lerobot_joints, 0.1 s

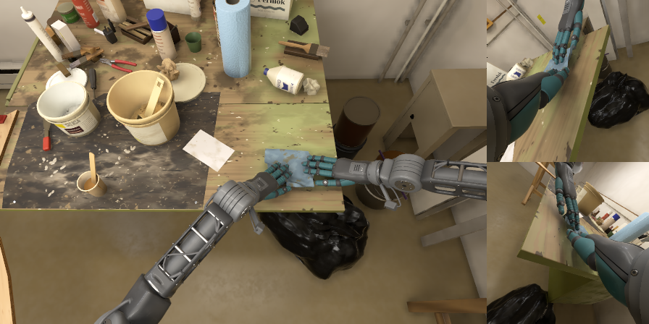R joints 87 32 -119 94 85 -11 -7, 542 -10 768, 16 15 -98, 34 92 19, 29, tips 55 104 74, 27 143 98, 5 153 102, -17 145 97. L joints 17 51 -33 117 49 -58 -4, 491 205 779, 9 6 -99, -72 70 -2, 34, tips 56 -104 74, 27 -147 92, 4 -158 95, -17 -146 96. Torso joints 357. Base. Camera 193 233 1587, 46 4 -89, 1 -100 -4
{"right_j1.pos": 86.6, "right_j2.pos": 32.4, "right_j3.pos": -118.9, "right_j4.pos": 94.1, "right_j5.pos": 84.5, "right_j6.pos": -11.3, "right_j7.pos": -7.3, "right_grip.pos": 30, "right_thumb_x.pos": 55.5, "right_thumb_y.pos": 103.8, "right_thumb_z.pos": 73.8, "right_index_x.pos": 26.8, "right_index_y.pos": 142.8, "right_index_z.pos": 97.6, "right_middle_x.pos": 5.0, "right_middle_y.pos": 153.0, "right_middle_z.pos": 102.2, "right_ring_x.pos": -17.4, "right_ring_y.pos": 144.8, "right_ring_z.pos": 97.3, "left_j1.pos": 16.7, "left_j2.pos": 51.4, "left_j3.pos": -33.5, "left_j4.pos": 116.5, "left_j5.pos": 48.6, "left_j6.pos": -57.9, "left_j7.pos": -4.1, "left_grip.pos": 35, "left_thumb_x.pos": 55.6, "left_thumb_y.pos": -103.7, "left_thumb_z.pos": 74.2, "left_index_x.pos": 27.2, "left_index_y.pos": -146.7, "left_index_z.pos": 92.3, "left_middle_x.pos": 4.2, "left_middle_y.pos": -158.5, "left_middle_z.pos": 95.4, "left_ring_x.pos": -17.2, "left_ring_y.pos": -146.1, "left_ring_z.pos": 95.9, "t1.pos": 357.0, "forward.pos": 0.0, "left.pos": 0.0, "turn_left.pos": 0.0}

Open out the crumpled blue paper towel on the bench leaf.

{"right_j1.pos": 87.0, "right_j2.pos": 30.4, "right_j3.pos": -120.5, "right_j4.pos": 93.1, "right_j5.pos": 82.5, "right_j6.pos": -16.0, "right_j7.pos": -3.5, "right_grip.pos": 15, "right_thumb_x.pos": 55.5, "right_thumb_y.pos": 103.8, "right_thumb_z.pos": 73.8, "right_index_x.pos": 26.8, "right_index_y.pos": 131.8, "right_index_z.pos": 107.6, "right_middle_x.pos": 3.8, "right_middle_y.pos": 124.9, "right_middle_z.pos": 123.3, "right_ring_x.pos": -17.6, "right_ring_y.pos": 144.4, "right_ring_z.pos": 97.7, "left_j1.pos": 14.1, "left_j2.pos": 54.1, "left_j3.pos": -32.6, "left_j4.pos": 118.5, "left_j5.pos": 49.2, "left_j6.pos": -57.4, "left_j7.pos": -3.3, "left_grip.pos": 20, "left_thumb_x.pos": 55.7, "left_thumb_y.pos": -103.7, "left_thumb_z.pos": 74.2, "left_index_x.pos": 26.2, "left_index_y.pos": -141.7, "left_index_z.pos": 98.3, "left_middle_x.pos": 4.3, "left_middle_y.pos": -152.9, "left_middle_z.pos": 102.2, "left_ring_x.pos": -17.9, "left_ring_y.pos": -144.4, "left_ring_z.pos": 98.0, "t1.pos": 355.8, "forward.pos": -0.1, "left.pos": 0.0, "turn_left.pos": 0.0}
